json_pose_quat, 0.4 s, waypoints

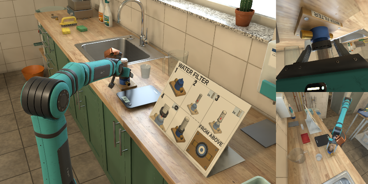R 610 472 61, 62 53 -58, -66 75 0, 76. Base. Camera -93 -766 771, 47 73 -50, 84 -54 0
{"arm": {"position": [0.610, 0.472, 0.061], "rotation": [0.431, -0.312, 0.832, 0.160], "gripper": 0.076}, "base": [0.000, 0.000, 0.000]}

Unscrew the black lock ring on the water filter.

{"arm": {"position": [0.612, 0.471, 0.061], "rotation": [0.458, -0.097, 0.882, 0.049]}}
